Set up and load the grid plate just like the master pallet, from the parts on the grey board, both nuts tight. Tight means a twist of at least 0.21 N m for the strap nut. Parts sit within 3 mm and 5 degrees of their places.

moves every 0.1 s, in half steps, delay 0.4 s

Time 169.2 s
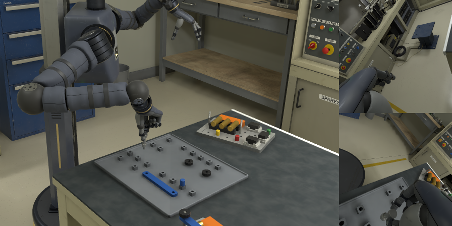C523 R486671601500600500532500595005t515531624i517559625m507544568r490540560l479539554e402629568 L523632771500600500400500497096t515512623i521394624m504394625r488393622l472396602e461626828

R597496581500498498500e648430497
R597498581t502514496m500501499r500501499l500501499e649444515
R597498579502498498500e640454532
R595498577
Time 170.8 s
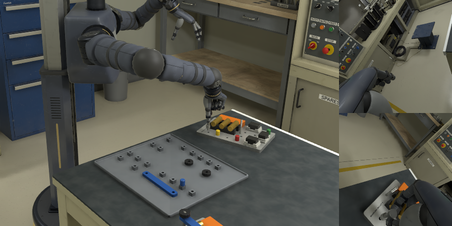C523 R544676649500600500529500596005t516531624i517559625m507545563r490542556l478541551e487600573 L523632771500600500400500497096t515512623i521394624m504394625r488393622l472396602e461626828

R500510502498498498500
R500510500
R500510498500500500500
R500510498
R500510500
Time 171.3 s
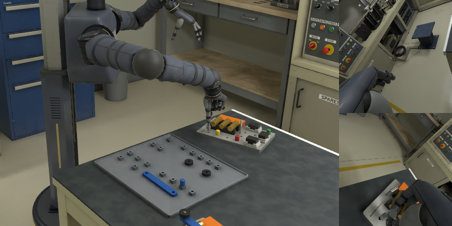C523 R544677649501600500529500596005t516531624i516559625m507545563r490542556l478541551e488601573 L523632771500600500400500497096t515512623i521394624m504394625r488393622l472396602e461626828

R500510500
R500506500
R500502500t500513496i503486495
hold
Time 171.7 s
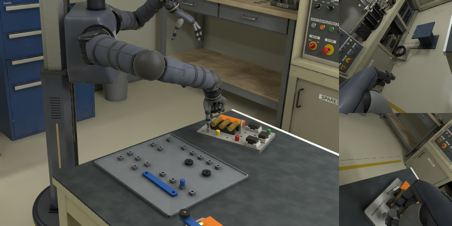C523 R544680649501600499528501596005t517532624i516559626m507545563r490543556l478541551e488602573 L523632771500600500400500497096t515512623i521394624m504394625r488393622l472396602e461626828

hold
Rt500512496i501487495
R500498500t500505499i500494498
R500496500t501500500i500501500
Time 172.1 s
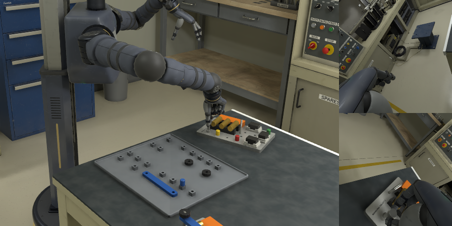C523 R544681649501600499528501596005t517532624i516559626m507545563r490543556l478541551e489602574 L523632771500600500400500497096t515512623i521394624m504394625r488393622l472396602e461626828

R500494500t500498500i500502500
R498486500t500497500i500503500
R498476498t500496500i500503500
R493464488t500496500i500506500m500499503r500499502l500499502
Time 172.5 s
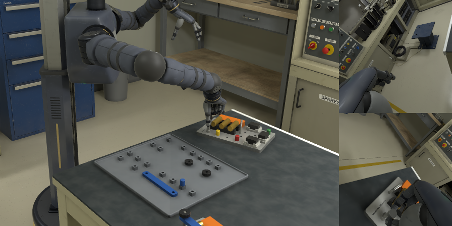C523 R544681649501600499528501596006t517531624i516559626m507545563r490543556l478541551e489602574 L523632771500600500400500497096t515512623i521394624m504394625r488393622l472396602e461626828

R487456477t499499500i499504500m500500504r500498506l501498505
R480468461m500500506r500499504l500499504e458488474
R475486453t498501500m500500506r501498504
R478490463m499501504r500499505l500500502
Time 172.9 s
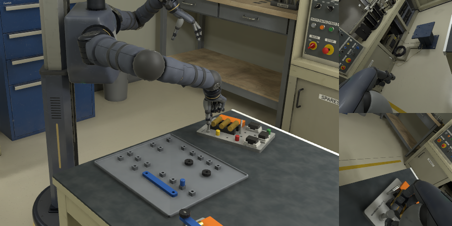C523 R544678649501600499528501596011t517528624i516563626m507545563r490543556l478541551e488601573 L523632771500600500400500497096t515512623i521394624m504394625r488393622l472396602e461626828

R487488477m499500502
R495492490m500500502r500501503
Rm500500502l501500502
Rm500500502r500500501
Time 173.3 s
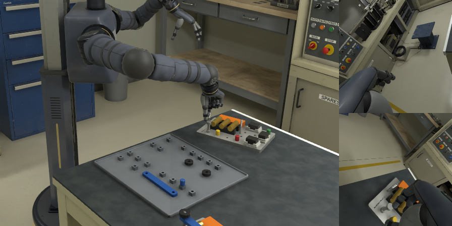C523 R540671641501600499528500596014t516527624i515567626m507544570r490541561l478540555e479600568 L523632771500600500400500497096t515512623i521394624m504394625r488393622l472396602e461626828

hold
Rl500500501
Rt500496501i500506501m500499505
Rt500484502i500516502m499504523
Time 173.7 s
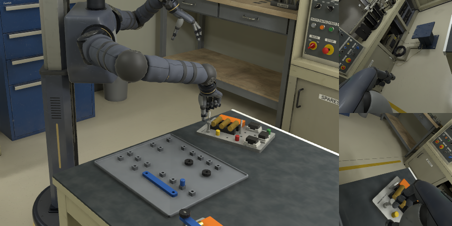C523 R538670638501600499528500596014t515527624i515567626m506544572r490540565l478540557e476600566 L523632771500600500400500497096t515512623i521394624m504394625r488393622l472396602e461626828

Rt500472501i502528500m498528544
Rt500469498i506530497m499552543
Rt500477496i506522496m501550524
Ri506511498m502534506
Rm501517500
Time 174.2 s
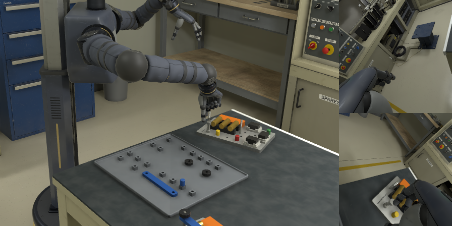C523 R538670638501600499528501596041t515511627i516584628m505550601r490540566l479540559e476600566 L523632771500600500400500497096t515512623i521394624m504394625r488393622l472396602e461626828

hold
hold
hold
R491496486t500506502i500495501m500497500
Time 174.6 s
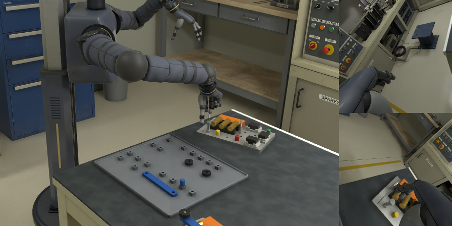C523 R538670638501600499528501596096t515489623i523606624m506601625r490540566l479540559e476600566 L523632771500600500400500497096t515512623i521394624m504394625r488393622l472396602e461626828

R482494469500502500500t500517502i500486501m500489500
R473494447500506500500t500517501i500486501m500488500
R462498428500508500500i500488500m500488500
R451506411500512500500t500511500i500489500m500488500
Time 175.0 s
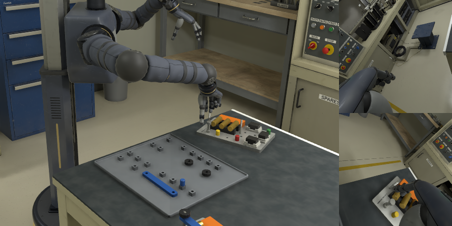C523 R538670638501600499528501596096t515488623i524606624m506607625r490540566l479540559e476600566 L523632771500600500400500497096t515512623i521394624m504394625r488393622l472396602e461626828

R444512397500518502500t500514500i500489500m500488500
R440512391500526502500t500514500i500489500m500488500
R440514391500532502500t500510500i500488500m500488500
R442514393500534500500t500502500i500495500m500489500e378542507
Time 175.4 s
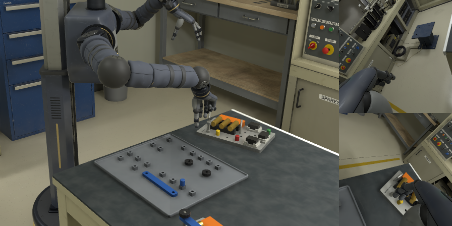C523 R531669625501600499533500595069t515506624i524588626m506592625r490540566l479540559e464603561 L523632771500600500400500497096t515512623i521394624m504394625r488393622l472396602e461626828

R442514393500536500500t500502500i500495500m500495500e389546518
R442514393500536502500t500499500i500499500m501500500
R442514391500532502500t501504499i500496499m500499499r500500499
R444516395500524502500t500502500i500499500m500497500r500501500
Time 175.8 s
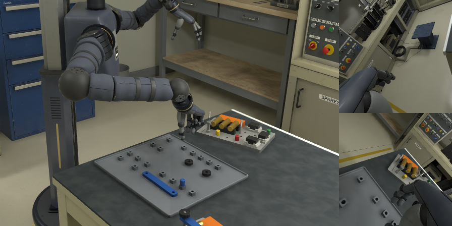C523 R518672600501600500552500585038t515521624i524573626m506576625r490540566l479540559e437612557 L523632771500600500400500497096t515512623i521394624m504394625r488393622l472396602e461626828

R446518401498518502500t500504500i500497500m500497500r500500499e451518521
R455526418498512502500t501509498i500495499m500496499r500500497l500500498e469518516
R468532440500508500500t500499500i500501500m501500500r500500501l500499501
R484532467m500501500
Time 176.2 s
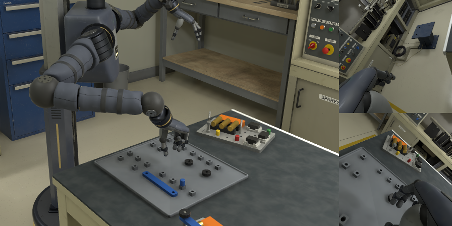C523 R505675576500600501572499569033t515523624i524570625m506572625r490540566l479540559e414620561 L523632771500600500400500497096t515512623i521394624m504394625r488393622l472396602e461625828

R493530486r500500502
R500516498i500501500
R500504500
hold
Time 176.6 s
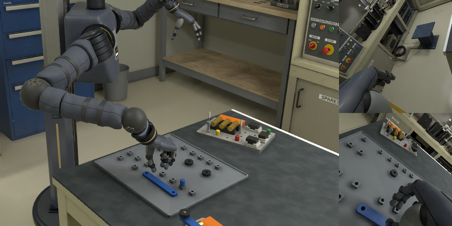C523 R497681560500600501578499563027t515527624i524568625m507569625r490540565l478539559e406624565 L523632771500600500400500497096t515512623i521394624m504394625r488393622l472396602e461626828

R500500500
hold
R500508498
R500518498
R502524498
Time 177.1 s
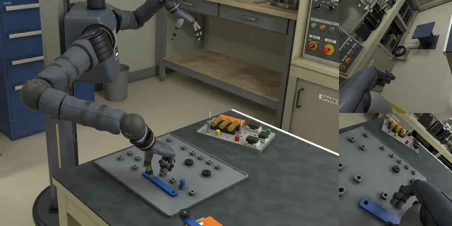C523 R497684559500600500578500563032t515523624i524570625m506570625r490540566l478539560e406624565 L523632771500600500400500497096t515512623i521394624m504394625r488393622l472396602e461626828

R500526500
R500522500
R500514500
hold
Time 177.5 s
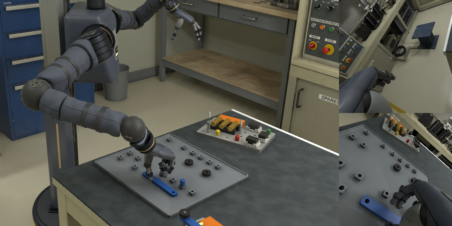C523 R497687559500600500578500563032t515523624i524570625m506570625r490540566l478539560e406624565 L523632771500600500400500497096t515512623i521394624m504394625r488393622l472396602e461626828

hold
Rt500504500i500496500m500497500
Rt500505500m500496500
Ri500495500
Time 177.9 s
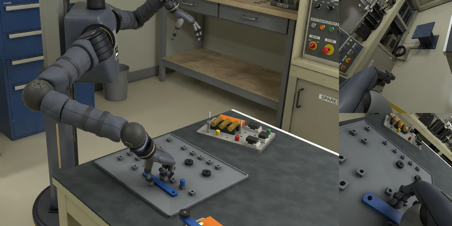C523 R497691559500600500578500563032t515523624i524570625m506570625r490540566l478539560e408625564 L523632771500600500400500497096t515512623i521394624m504394625r488393622l472396602e461626828

Rt500505500i500495500m500496500
Rt500504500i500495500m500496500
Rt500505500i500495500m500496501
Rt500502500i500500499m500496501
Rt500500499i500501500m500495500
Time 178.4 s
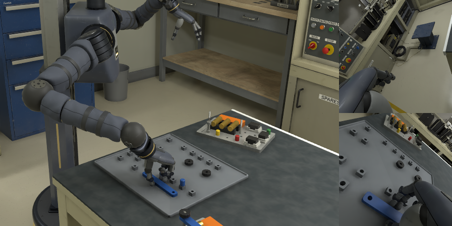C523 R497691559500600500578500563025t515526624i524566625m506567625r490540566l478539560e408625564 L523632771500600500400500497096t515512623i521394624m504394625r488393622l472396602e461626828

Rt501510497i499495499m500497498r500500499l501501499
Rt502520494i499490498m500493496r500500497l501500497
R500500500t503527491i498487496m499490495l501500497
R500486500r500500497l501500497
